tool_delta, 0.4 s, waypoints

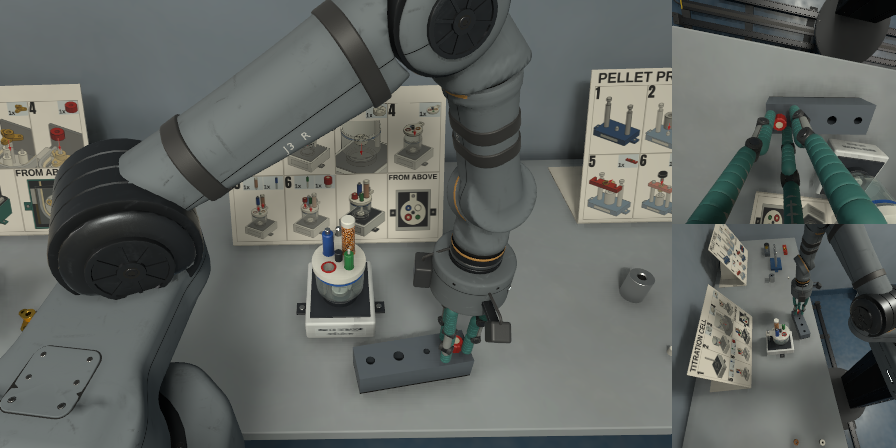R 158 638 407, 0 100 0, -61 0 -79, 27. Base. Camera 702, -2 69 73, 100 3 0

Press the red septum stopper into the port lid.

R499500474500500500491 B500500500
